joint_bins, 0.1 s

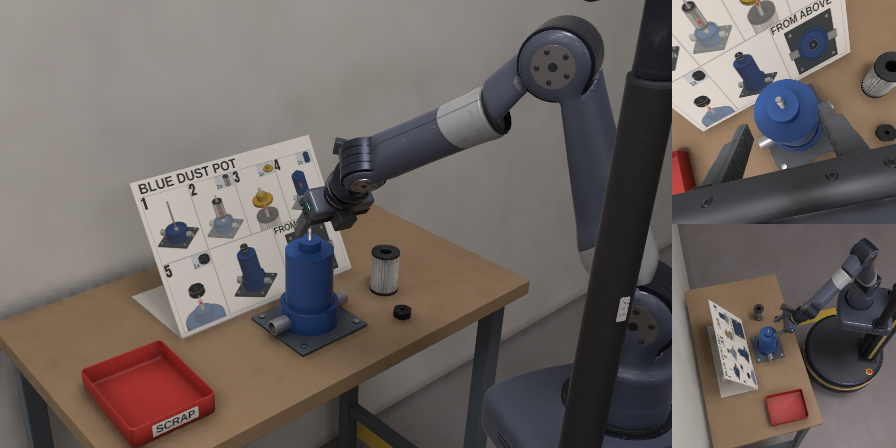R joints -47 30 92 -46 33 -110, 496 334 227, 64 10 -76, 17 -99 1, 68. Torso joints 512. Camera -720 712 866, 85 -28 -45, -31 -95 2

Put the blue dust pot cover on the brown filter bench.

129 130 127 127 127 128 159 128
